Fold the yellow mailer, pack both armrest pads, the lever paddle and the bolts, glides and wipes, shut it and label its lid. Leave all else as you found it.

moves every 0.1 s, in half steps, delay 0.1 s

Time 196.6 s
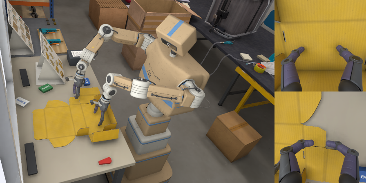C539 R453777552487597480466514593031t500475630i500523630e487680606 L496779512481598492464501593093t500555646i500446647e545686485

R502498499500498500500
hold
Lt500495502
R503500500
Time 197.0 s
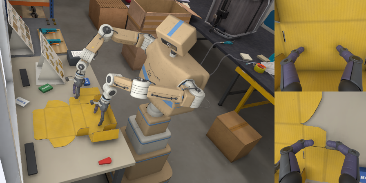C539 R453777552487597480465515593032t500475630i500524630e487681606 L496779512481598492464500593093t500555646i500445646e545686485

R501510504501502502500
R500522507 Lt500495501i500506502
R501524504e498526501
R502516499e498526501
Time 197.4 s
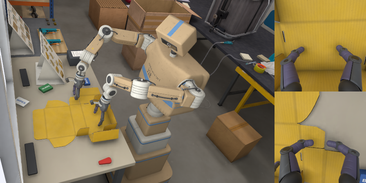C539 R453780553486597481466514593032t500475630i500524630e487682606 L496779512481598493464500593093t500555647i500445646e545686484

R504508492 Lt500495500
R506502485
R510500483
R509498486
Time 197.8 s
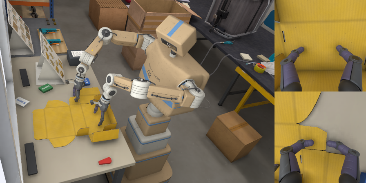C539 R453782551486597481466514593032t500475630i500524630e487686605 L496779512481598492464500593093t500555646i500445646e545686484

R506490491
R504480492 Li500507503
R504472492497500500500
R506468491i500495499
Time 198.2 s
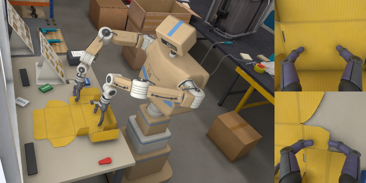C539 R454780550486597481466514593036t500475630i500528632e487685604 L496779512481598492464500593093t500555646i500445646e545686484

R506466485497500500500
R508462481497500500500i500493499
R511460474496500498500i500492498
R513462468i500491497
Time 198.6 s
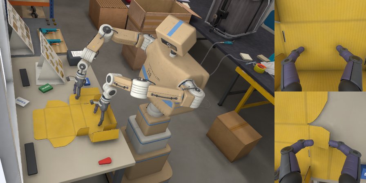C539 R455773548486597479466516593038t500475630i500530632e488681605 L496779512481598492464501593093t500555646i500445647e545686485

R516472458496498498500i500489497 Li500508502
R520482453494498499500i500488497
R522498449493498498500
R523514448i500490501
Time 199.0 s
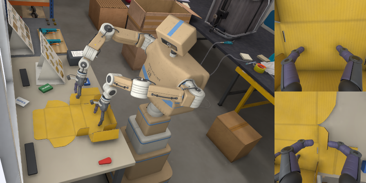C539 R457766541487596477466518592032t500475630i500524626e489677601 L496779512481598492464501593093t500555646i500445647e545686485

R526522448495500496500i500497506
R526520451i500505509
R521510452494500499500i500505505 Li500507502
R519516458494500499500i500505504
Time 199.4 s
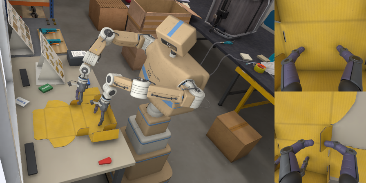C539 R462770529489596474466521592026t500475630i500518630e490680594 L496779511482598492464501593093t500555646i500446647e545686485

R515526464494500499500i500505503
R511534472494500499500i500505502 Li500507501
R507532480i500504500
R506522488497500500500i500504500
